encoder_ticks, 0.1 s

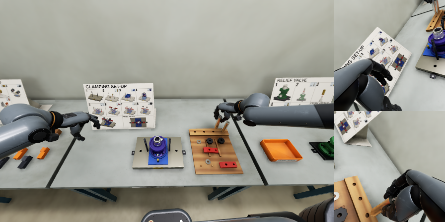R joints 85 90 -120 113 65 -13 31, 555 -333 148, 0 0 -100, 89 45 0, 13, tips 17 32 123, 25 61 125, 6 61 124, -13 42 56. L joints -27 92 12 132 80 -41 7, 459 320 222, 0 0 -100, -85 53 0, 57, tips 17 -10 124, 27 -84 125, 6 -84 125, -13 -40 67. Torso joints 791. Base. Head -4 47. Camera 130 -5 687, 68 -4 -73, -6 -100 0
3019,3075,684,3337,2786,1903,2402,13,17,32,123,25,61,125,6,61,124,-13,42,56,1745,3100,2183,3555,2955,1586,2123,57,17,-10,124,27,-84,125,6,-84,125,-13,-40,67,791,0,0,2048,2006,2582

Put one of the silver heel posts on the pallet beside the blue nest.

3062,3092,670,3359,2845,1881,2350,0,19,55,115,24,48,121,6,50,119,-13,42,56,1741,3096,2187,3556,2955,1584,2120,57,17,-9,124,27,-84,125,6,-84,125,-13,-40,67,791,0,0,2048,2005,2582
